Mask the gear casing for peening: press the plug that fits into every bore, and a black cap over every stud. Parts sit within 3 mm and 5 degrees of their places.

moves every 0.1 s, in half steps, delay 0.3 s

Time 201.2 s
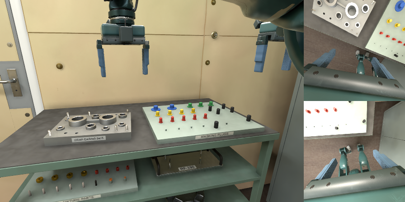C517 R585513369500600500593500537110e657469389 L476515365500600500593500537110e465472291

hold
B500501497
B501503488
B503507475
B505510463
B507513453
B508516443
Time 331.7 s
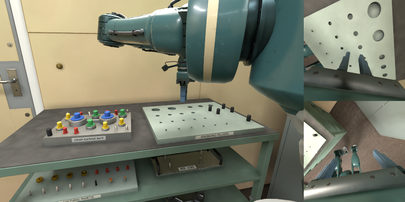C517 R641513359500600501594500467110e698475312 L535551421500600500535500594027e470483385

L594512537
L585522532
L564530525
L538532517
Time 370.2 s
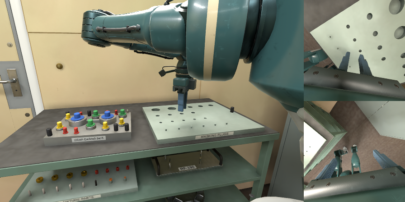C517 R641513359500600501594500467110e698474312 L530554402499600500548500588027e462481378

L602498544501506498500
L601500541501508498500
L601500541501508498500
L600500543501508498500
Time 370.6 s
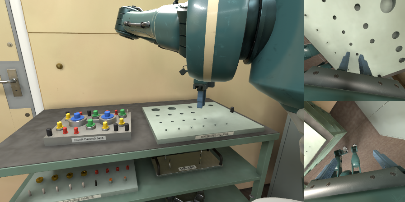C517 R641513359500600500594500467110e698475312 L552554412499600500552501586027e483476393

L600500543501508498500
L595502543501508498500
L590508540501506498500
L572516532503506499500
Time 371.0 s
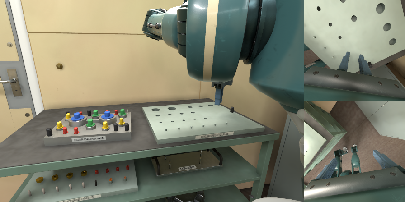C517 R641513359500600501594500467110e698475312 L573554421500600500557500582027e505477401

L545522521
L521518512500504500500
L506510506
hold
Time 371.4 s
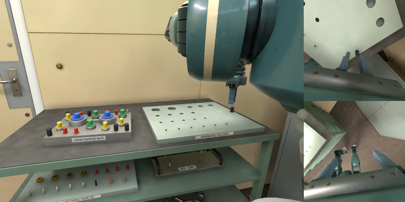C517 R641513359500600501594500467110e698475312 L589557428500600500560500580027e521481403

L499500502
hold
L499508502
L499522502
L500532500
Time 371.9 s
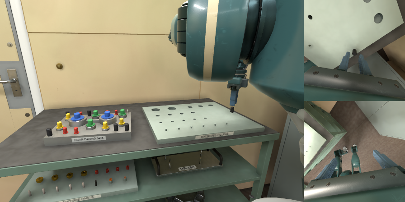C517 R641513359500600501594500467110e698475312 L590559428500600500561500579027e523483403

L500530500
L500522500501500498483
L500512500
L500506500
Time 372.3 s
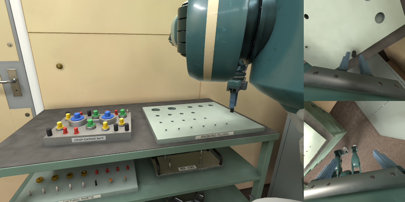C517 R641513359500600501594500467110e698475312 L590563429500600500561500579027e523486403

hold
hold
hold
hold
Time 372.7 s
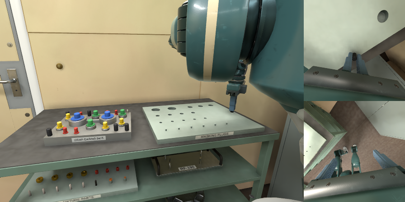C517 R641513358500600501594500467110e698475312 L590566429500600500561499579013e523486403

L500484500
L494464499e496472500
L473446499500502500500e469460498
L445442496500504500500
L418452495500508500500
L404468494499512502500
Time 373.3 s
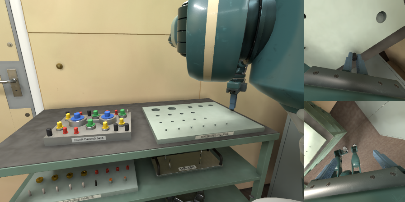C517 R641513359500600501594500467110e698474312 L589561429500600500561499579013e520481403

L397484492499512502500
L394494493500512500500
L394498493500512500500
L394500493499512502500
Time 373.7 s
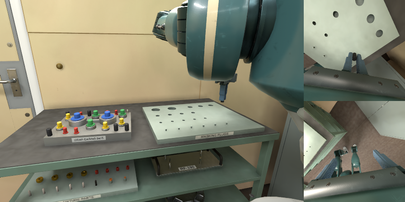C517 R641513359500600501594500467110e698474312 L571551427500600501567500575013e500477400

L394500493499512502500e412504457
L394500493499512502500e415506452
L394500493500512500500e419508445
L394500493500512500500
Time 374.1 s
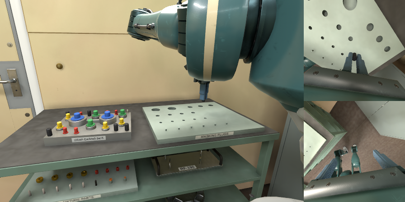C517 R641513359500600501594500467110e698474312 L548551425500600501573499568013e480478392

L394500493499512502500
L395500495499512502500
L393500494499512502500
L394500493500512500500
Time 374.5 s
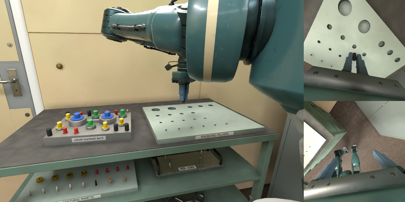C517 R641513359500600500594500467110e698475312 L525551423501600501579499561013e463481378

L394500493500512500500
L393500494499512502500
L394500493499512502500
L396502493500512500500
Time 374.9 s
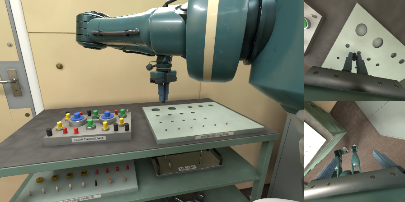C517 R641513359500600501594500467110e698475312 L502551421501600500584499554013e451488363

L402504495502512501500
L412506493501510503500
L437512494499508502500
L463518497499506502500
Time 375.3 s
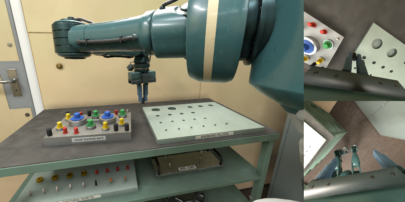C517 R641513359500600501594500467110e698475312 L479551419501600500589499546013e445493350

L484514500
L495504501500502500500
L500500500
hold
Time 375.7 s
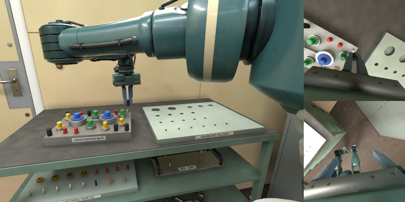C517 R641513359500600501594500467110e698475312 L467554418500600500591500541013e444494347

hold
hold
L500510500
L500520500
L500528500
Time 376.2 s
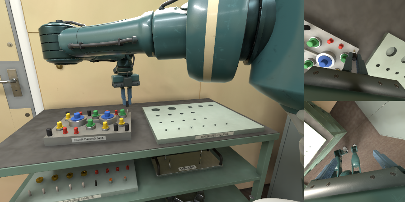C517 R641513359500600501594500467110e698475312 L467554418500600500592500540013e444494347

L500532500500500500493
L500528500500500500493
L500522500500500500493
L500514500
